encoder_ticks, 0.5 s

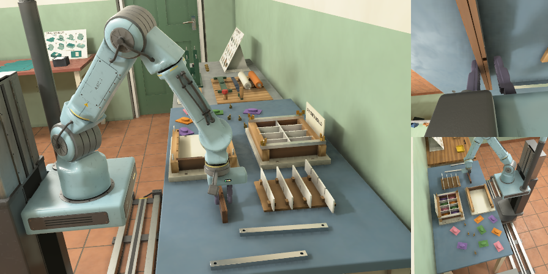R joints 37 36 21 122 -36 31 -93, 461 -148 32, 0 0 -100, 100 2 0, 24. Torso joints 531. Base. Camera 409 -1046 603, 3 92 -39, 100 -6 -7
2467,2461,2291,3432,1635,2402,992,24,531,0,0,2048

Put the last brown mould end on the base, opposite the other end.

2466,2459,2290,3436,1634,2395,995,0,531,0,0,2048
